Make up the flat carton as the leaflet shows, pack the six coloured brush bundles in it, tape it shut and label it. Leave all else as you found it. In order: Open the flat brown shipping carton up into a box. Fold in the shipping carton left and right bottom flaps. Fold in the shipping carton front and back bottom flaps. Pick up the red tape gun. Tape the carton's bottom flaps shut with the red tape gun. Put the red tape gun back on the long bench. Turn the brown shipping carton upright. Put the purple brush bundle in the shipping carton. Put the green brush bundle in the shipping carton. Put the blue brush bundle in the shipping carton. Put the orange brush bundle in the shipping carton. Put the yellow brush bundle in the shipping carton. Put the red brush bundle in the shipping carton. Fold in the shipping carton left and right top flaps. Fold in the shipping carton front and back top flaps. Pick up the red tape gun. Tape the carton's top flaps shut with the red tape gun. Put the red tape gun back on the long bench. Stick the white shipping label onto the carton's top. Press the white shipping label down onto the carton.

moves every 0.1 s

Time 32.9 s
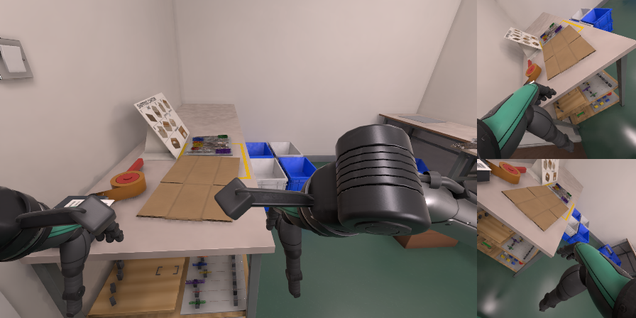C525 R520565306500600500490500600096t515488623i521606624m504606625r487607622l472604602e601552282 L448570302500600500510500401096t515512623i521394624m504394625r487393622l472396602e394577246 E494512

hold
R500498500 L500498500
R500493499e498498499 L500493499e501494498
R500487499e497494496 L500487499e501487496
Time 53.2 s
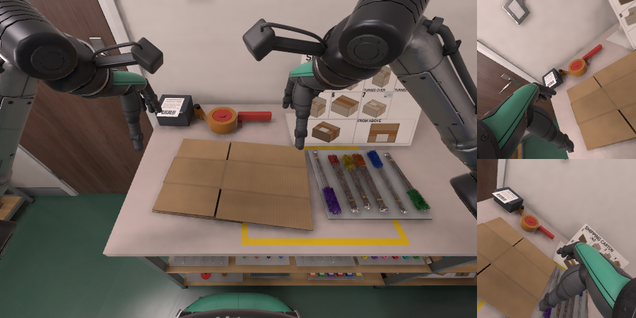C550 R528559326500600500500500600096t515488623i521606624m504606625r487607622l472604602e596559285 L455564328500600500500500400096t515512623i521394624m504394625r487393622l472396602e402572271 E500545

R512502508502502500500e517491492 L498504520e493489503
R524504515504504500500e532482483 L496507539e488479508
R531506517505505500500e535481477 L495508548500499500500
R531507515505504500500 L496509547
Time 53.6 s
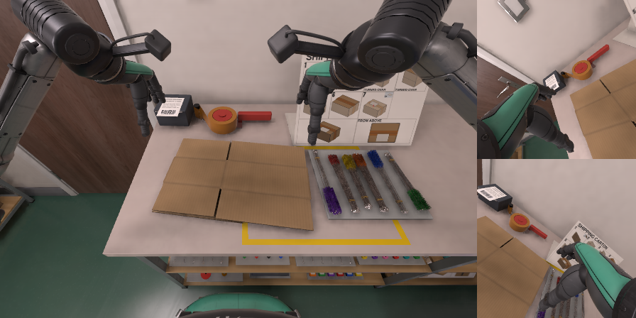C550 R537561331500600505505495600096t515488623i521606624m504606625r487607622l472604602e606553279 L454566343499600499501499400096t515512623i521394624m504394625r487393622l472396602e400567273 E500545

R532507514506504499500 L496511546501499500500
R533508513506505499500 L495512546
R534510512506505500500 L494513546501499500500
R534511512506505500500 L495514546
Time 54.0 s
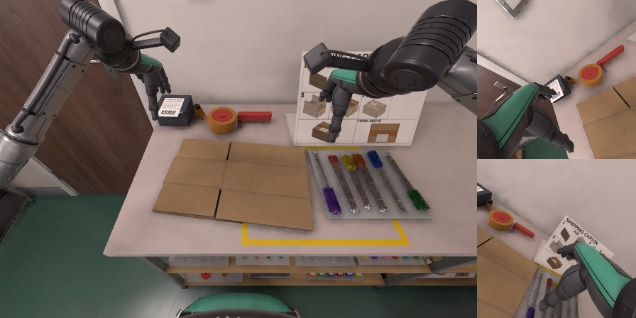C550 R551564337502599513511487598096t515488623i521606624m504606625r487607622l472604602e616552268 L452571362499600499502499400096t515512623i521394624m504394625r487393622l472396602e406565279 E500545

R535512510506505499500 L496514544502499499500
R537512508507506499500 L495515543
R539514506508507498500 L494518542501499500500
R540515506509508498500 L494520543
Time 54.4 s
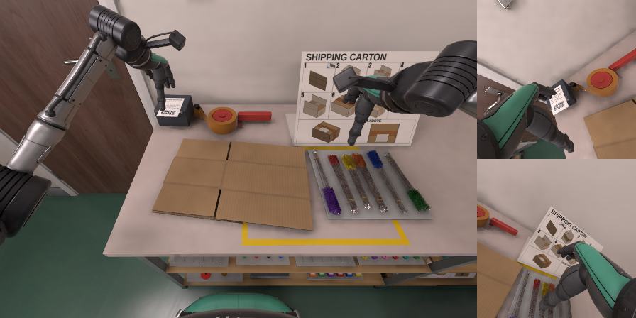C550 R567570341505597523520476595096t515488623i521606624m504606625r487607622l472604602e624548255 L449578380500600499503499400096t515512623i521394624m504394625r487393622l472396602e413563286 E500545

R541517506510508498500 L495522543
R543518505510509497500 L495523542
R545519503509509497500 L496525541
R543518502509508498500 L497524537
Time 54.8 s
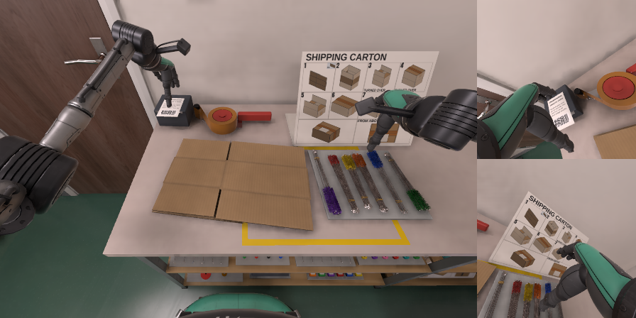C550 R585577343512593535530463588096t515488623i521606624m504606625r487607622l472604602e629538242 L447588397500600498503498400096t515512623i521394624m504394625r487393622l472396602e423559293 E500545

R527512501 L499516523
R510504500502502499500 L500506509
R501500499
hold
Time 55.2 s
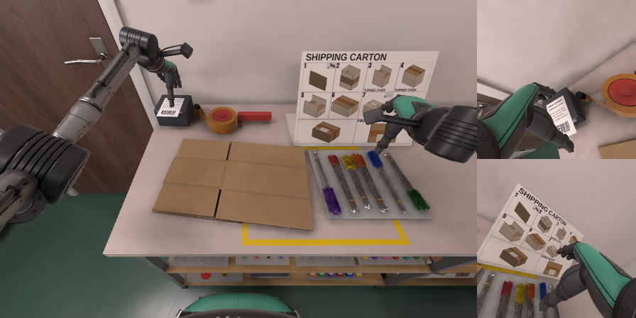C550 R590579344514591538532460586096t515488623i521606624m504606625r487607622l472604602e630534238 L447591401500600499503499400096t515512623i521394624m504394625r487393622l472396602e428556296 E500545

hold
hold
R496499500497503506500 L500498495497496497500
R492498500494506511500 L499496490494492494500
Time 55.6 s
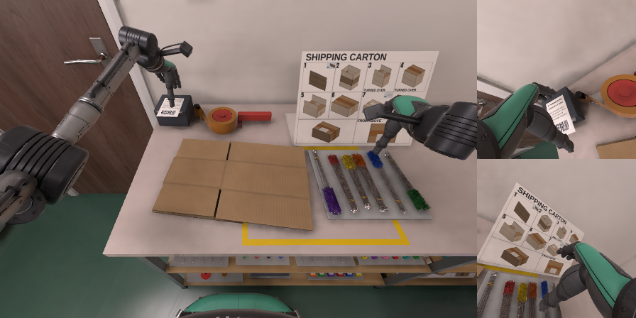C550 R589579343510593535536464586096t515488623i521606624m504606625r487607622l472604602e630534239 L447590400503600497507497400096t515512623i521394624m504394625r487393622l472396602e427556296 E500545

R490498499492507514500 L499495487492490493500
R490498499492507514500 L500495486491490492500
R490498499492507513500 L500495486491491492500
R491497499492507513500 L500495486491491492500
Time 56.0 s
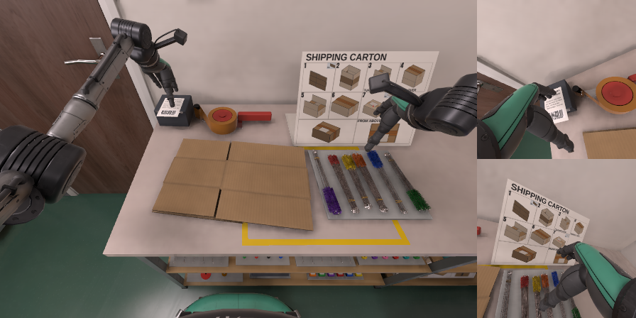C550 R584578343495597524551482584096t515488623i521606624m504606625r487607622l472604602e629539243 L448588394515598486519484403096t515512623i521394624m504394625r487393622l472396602e427556296 E500545

R490498498491507514500 L499496486491490493500
R490498499491508514500 L500496486491490493500
R490499499492508513500 L500496486491491493500
R491499499492507513500 L500496486492491492500
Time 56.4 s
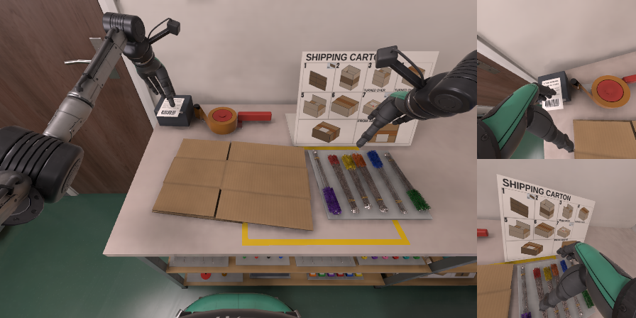C550 R579578342478597513561503579096t515488623i521606624m504606625r487607622l472604602e627544247 L448586388528593478530469410096t515512623i521394624m504394625r487393622l472396602e426556295 E500545

R491498498492507513500 L499496485492490492500
R491498498492507514500 L499496485491490492500
R491498498492507514500 L499496486491491493500
R491499499492508513500 L500497486491491493500
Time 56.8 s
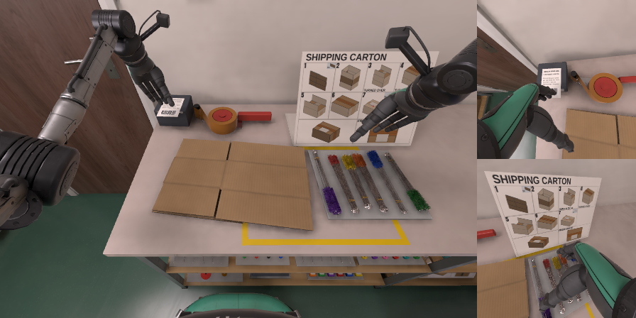C550 R575577341460591505566525571096t515488623i521606624m504606625r487607622l472604602e626547251 L448585381541587472538455419096t515512623i521394624m504394625r487393622l472396602e425557294 E500545

R491499499492508513500 L500497485491491493500
R491499498491507513500 L500496485491490492500
R491498498492507514500 L500496486491490492500
R491498498492507514500 L500496486492491492500
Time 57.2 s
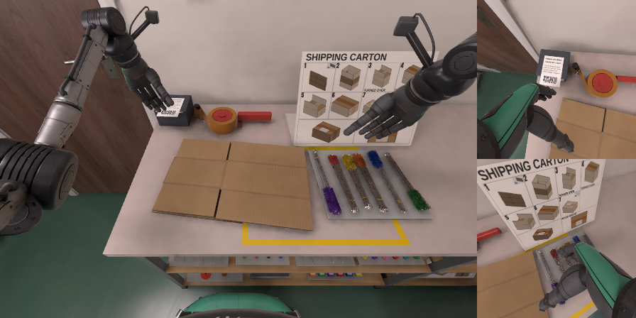C550 R571576340443582500566546559096t515488623i521606624m504606625r487607622l472604602e624549254 L449583375555577469543441431096t515512623i521394624m504394625r487393622l472396602e424559293 E500545

R491500497492507513500 L500497485492491493500
R491500497492507513500 L500497484491491493500
R491500498492508514500 L499496485491491492500
R491500498492508514500 L499497485491491492500e491505495
